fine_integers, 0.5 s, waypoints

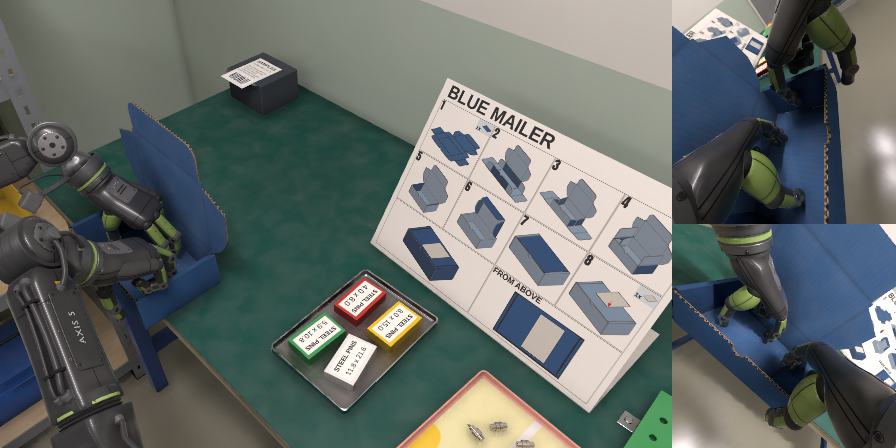R 465 -70 846, 3 -4 -100, 98 -19 4, 66, tips 15 7 124, 24 86 125, 7 89 125, -10 40 66, -22 40 59. L 558 10 816, 1 -1 -100, -23 97 -1, 74, tips 16 -1 124, 24 -90 125, 6 -90 125, -10 -40 64, -22 -40 58. Base. Camera 106 -575 1506, 65 32 -69, 44 -90 0
46493,-7021,84602,23861,19663,1,6562,1501,703,12437,2364,8618,12513,700,8912,12480,-977,4004,6607,-2168,3973,5897,55847,994,81641,-3613,31107,-149,7352,1575,-129,12379,2396,-8951,12535,627,-9011,12472,-1017,-4026,6447,-2165,-3967,5806,0,0,0

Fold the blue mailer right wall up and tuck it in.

45967,-8612,84391,20758,23058,-76,7056,1501,516,12438,2363,8903,12513,401,9181,12535,-982,4012,6540,-2067,3880,5992,55481,1501,79466,-3601,31237,90,6951,1552,-466,12413,2382,-8955,12552,612,-8927,12578,-1047,-4002,6375,-2138,-3969,5807,4,-11,-3
